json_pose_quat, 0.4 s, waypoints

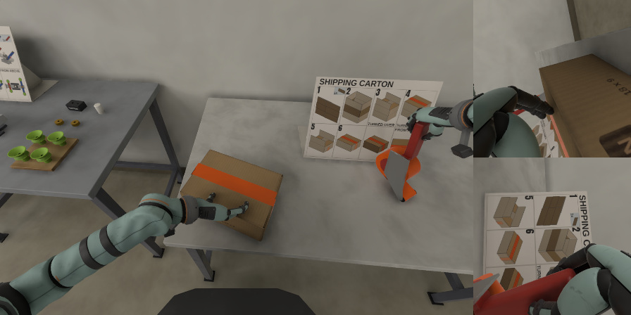R 514 -491 251, 22 -41 -88, 88 47 0, 17, tips 16 23 105, 18 52 105, 4 53 105. L 385 21 114, 74 -36 -56, 39 92 -7, 81, tips 11 8 102, 17 -84 106, 3 -90 105. Base. Head 0 45. Camera 118 -3 620, 64 0 -77, 0 -100 0
{"right": {"position": [0.514, -0.491, 0.251], "rotation": [0.207, 0.502, 0.831, -0.123], "gripper": 0.017, "thumb": [0.016, 0.023, 0.105], "index": [0.018, 0.052, 0.105], "middle": [0.004, 0.053, 0.105]}, "left": {"position": [0.385, 0.021, 0.114], "rotation": [0.450, 0.162, 0.869, -0.123], "gripper": 0.081, "thumb": [0.011, 0.008, 0.102], "index": [0.017, -0.084, 0.106], "middle": [0.003, -0.090, 0.105]}, "base": [0.000, 0.000, 0.000], "head": [-0.001, 0.781]}

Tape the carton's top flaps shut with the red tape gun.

{"right": {"position": [0.482, -0.429, 0.215], "rotation": [0.306, 0.481, 0.801, -0.182], "gripper": 0.002, "thumb": [0.018, 0.057, 0.089], "index": [0.017, 0.035, 0.098], "middle": [0.004, 0.042, 0.100]}, "left": {"position": [0.387, 0.023, 0.106], "rotation": [0.449, 0.166, 0.871, -0.112], "gripper": 0.067, "thumb": [0.017, 0.007, 0.103], "index": [0.024, -0.074, 0.108], "middle": [0.003, -0.089, 0.106]}}
